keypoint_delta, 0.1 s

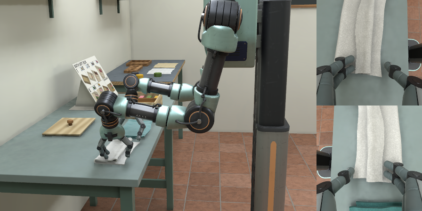R -135 528 1594, -5 90 -43, -99 1 14, 61, tips 0 -40 146, 12 38 147, -12 38 147. L -167 527 1392, 6 91 40, 99 -1 -13, 62, tips 0 40 145, 12 -39 147, -12 -39 147. Base. Camera 563, -1 24 97, 100 2 0

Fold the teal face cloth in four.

R511501498506500500497500501t500500500i500501500m500500500 L509500499505500500497500501t500500500m500500500 B500500500
